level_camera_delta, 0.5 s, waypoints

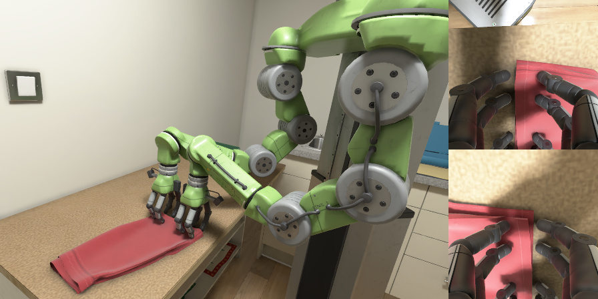R -159 449 700, -4 100 -5, 53 7 84, 34, tips 18 -24 146, 18 25 147, -18 25 146, -18 -25 146. L -55 450 638, -4 100 -5, -53 -6 -85, 34, tips 18 25 146, 18 -25 146, -18 -25 146, -18 25 146. Base. Camera 466, 3 28 96, 100 -10 0

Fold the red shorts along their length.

R499504497500500499466t500525490i500465485m500466485r500535485 L498504497500500499466t500475491i500534486m500534486r500466486 B500500500
